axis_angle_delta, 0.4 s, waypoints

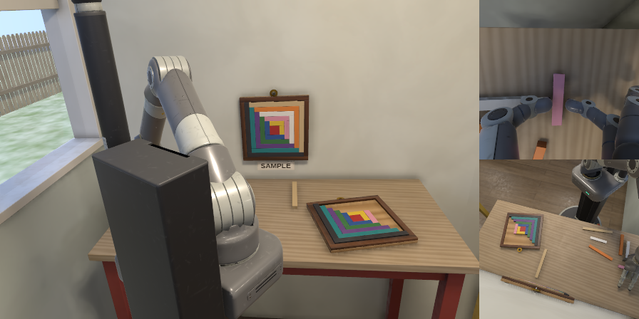R 260 616 867, -2 15 -99, 86 51 6, 21, tips 0 -24 158, 30 123 159, 0 21 160, -30 125 157. Base. Camera -383 -481 1573, 66 63 -40, 67 -74 -6

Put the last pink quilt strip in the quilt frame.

position: 0.0 0.0 -0.4; rotation: 0.92 -0.39 -0.09 0.2; gripper: 1.9; thumb: 0.0 0.2 0.0; index: 0.0 0.2 -0.2; middle: 0.0 -0.2 0.0; ring: 0.0 -0.1 0.1
base: 0.0 0.0 0.0
